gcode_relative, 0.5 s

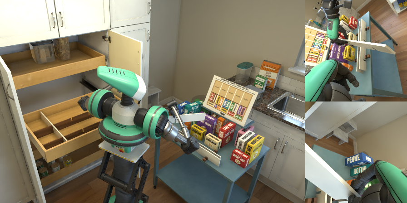R 471 -131 1068, 25 -25 -93, 80 60 5, 3, tips 14 36 124, 24 53 126, 7 54 125, -10 42 56, -22 42 51. L 392 171 1136, 21 4 -98, -17 99 0, 13, tips 15 -27 124, 15 -66 125, 7 -43 74, -10 -41 66, -21 -39 60. Base. Camera -1069 -736 2153, 77 40 -50, 48 -88 4

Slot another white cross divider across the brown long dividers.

T1 G91 G1 X-6.5 Y22.0 Z12.0 A-0.3 B-0.1 C6.1 S0.0
T1 M100 (index) 0.6 1.1 -0.1
T1 M100 (ring) 0.4 1.1 -0.7
T2 G91 G1 X0.0 Y0.0 Z0.0 A0.0 B0.0 C0.0 S13.1
